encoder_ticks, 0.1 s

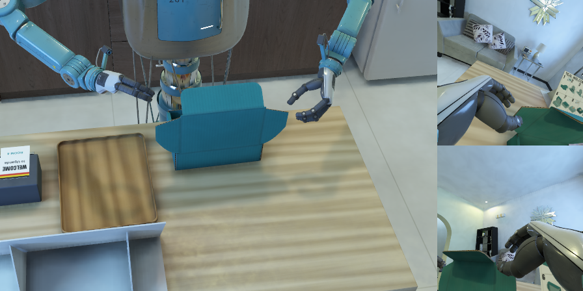R joints 38 72 -60 117 72 25 34, 483 -184 1062, 38 87 -32, 73 -7 68, 31, tips 15 23 124, 21 70 126, 4 70 125. L joints 56 66 -64 105 82 -21 73, 542 206 1001, 12 -90 -42, -95 -23 22, 31, tips 15 -24 124, 21 -69 125, 4 -70 125. Torso joints 324. Base. Camera 1735 -355 2222, -66 19 -73, 23 97 5
2482,2868,1363,3384,2863,2331,2431,31,15,23,124,21,70,126,4,70,125,2683,2800,1317,3248,2980,1811,2883,31,15,-24,124,21,-69,125,4,-70,125,324,0,0,2048

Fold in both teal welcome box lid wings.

2476,2842,1402,3377,2856,2241,2483,31,15,23,124,21,70,126,5,69,125,2681,2799,1317,3246,2981,1813,2880,31,15,-23,124,21,-70,125,4,-70,125,325,0,0,2048
